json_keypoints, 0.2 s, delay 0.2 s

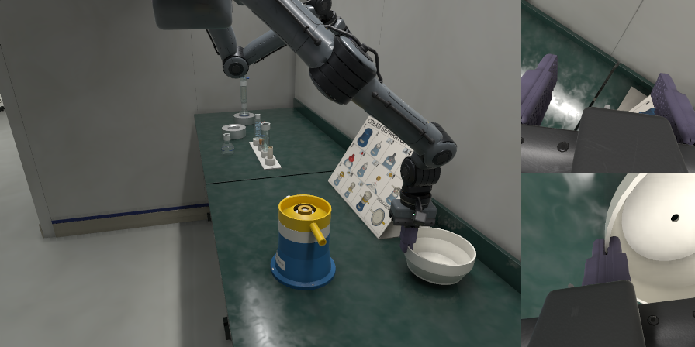R 475 -360 89, 0 0 -100, 97 -26 0, 2. L 574 334 501, 61 25 -75, 40 -92 2, 94. Base. Camera -40 -1040 642, 18 89 -41, 98 -21 -2
{"right": {"points": [474.6, -360.4, 209.3, 464.0, -357.3, 89.3, 485.1, -363.1, 89.3]}, "left": {"points": [500.5, 304.4, 591.5, 596.2, 281.9, 502.2, 551.0, 386.6, 500.2]}, "base": [0.0, 0.0, 0.000]}

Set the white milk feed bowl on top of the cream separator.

{"right": {"points": [474.1, -360.4, 217.6, 464.7, -357.6, 97.6, 484.0, -362.8, 97.6]}, "base": [0.0, 0.1, 0.000]}
